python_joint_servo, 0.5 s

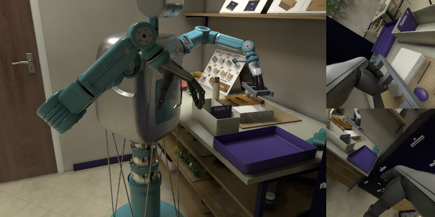R joints 22 73 24 135 101 -94 7, 338 -314 1122, 0 0 -100, 77 64 -1, 96, tips 15 -12 123, 21 106 124, 4 106 125. L joints 39 100 -43 102 122 -48 -67, 418 484 987, 16 17 -97, -57 82 5, 9, tips 15 -34 124, 21 -57 126, 4 -58 125. Torso joints 304. Base. Camera 649 -963 1375, -46 82 -34, 87 49 0
right.servo_j([0.387, 1.267, 0.426, 2.349, 1.771, -1.632, 0.124])
right.gripper.move(0.096)
right.move_thumb(0.015, -0.012, 0.123)
right.move_index(0.021, 0.106, 0.124)
right.move_middle(0.004, 0.106, 0.125)
left.servo_j([0.681, 1.749, -0.755, 1.780, 2.122, -0.845, -1.173])
left.gripper.move(0.009)
left.move_thumb(0.015, -0.034, 0.124)
left.move_index(0.021, -0.057, 0.126)
left.move_middle(0.004, -0.058, 0.125)
torso.move(0.304)
base.move(0.000, 0.000, 0.000)

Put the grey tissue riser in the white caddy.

right.servo_j([0.390, 1.270, 0.424, 2.349, 1.773, -1.630, 0.125])
left.servo_j([0.788, 1.969, -0.887, 2.035, 2.263, -0.776, -1.224])
left.gripper.move(0.000)
left.move_thumb(0.017, -0.050, 0.119)
left.move_index(0.020, -0.046, 0.122)
left.move_middle(0.004, -0.053, 0.123)
